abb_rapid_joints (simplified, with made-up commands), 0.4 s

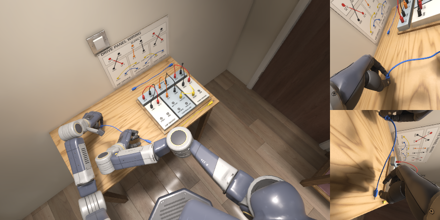R joints -32 74 -95 44 37 -104 66, 491 87 54, -3 -65 -76, 100 -4 0, 10, tips 15 29 124, 15 65 126, 6 44 75, -10 40 66, -21 39 60. L joints 28 46 -27 69 37 -77 -29, 626 246 62, 1 2 -100, -87 49 1, 1, tips 15 -34 124, 16 -57 125, 6 -45 63, -11 -43 56, -22 -42 51. Torso joints 552. Base. Camera 156 30 957, 44 -12 -89, -33 -94 -3
T_ROB_R: MoveAbsJ [-31.7,74.5,-94.7,44.4,37.4,-104.3,66.1], v10, fine, tool0;
T_ROB_R: g_MoveTo 10.3;
T_ROB_R: Set_thumb [14.8,28.8,124.4];
T_ROB_R: Set_index [15.3,64.6,125.6];
T_ROB_R: Set_middle [6.2,43.6,74.5];
T_ROB_R: Set_ring [-9.9,40.2,66.0];
T_ROB_R: Set_little [-21.4,39.2,59.9];
T_ROB_L: MoveAbsJ [27.7,45.9,-27.3,69.1,37.3,-77.5,-29.1], v10, fine, tool0;
T_ROB_L: g_MoveTo 1.5;
T_ROB_L: Set_thumb [14.9,-34.4,124.3];
T_ROB_L: Set_index [15.9,-56.9,125.4];
T_ROB_L: Set_middle [6.3,-44.9,63.4];
T_ROB_L: Set_ring [-10.5,-42.9,56.4];
T_ROB_L: Set_little [-21.8,-41.7,51.4];
Set_torso [551.9];
Set_base [0.0,0.0,0.0];

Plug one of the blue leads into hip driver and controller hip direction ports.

T_ROB_R: MoveAbsJ [-31.3,74.5,-94.7,44.9,37.4,-104.2,66.3], v10, fine, tool0;
T_ROB_R: g_MoveTo 10.2;
T_ROB_R: Set_thumb [15.0,28.7,124.4];
T_ROB_R: Set_index [15.1,64.9,125.6];
T_ROB_R: Set_middle [6.1,43.4,74.2];
T_ROB_R: Set_ring [-9.9,40.3,65.9];
T_ROB_R: Set_little [-21.3,39.3,59.5];
T_ROB_L: MoveAbsJ [33.3,40.8,-21.6,75.1,41.6,-84.9,-21.5], v150, fine, tool0;
T_ROB_L: g_MoveTo 0.0;
T_ROB_L: Set_thumb [16.4,-44.4,121.3];
T_ROB_L: Set_index [17.4,-47.4,122.4];
T_ROB_L: Set_middle [6.2,-44.9,63.2];
T_ROB_L: Set_ring [-10.7,-43.2,56.2];
T_ROB_L: Set_little [-21.4,-41.4,51.6];
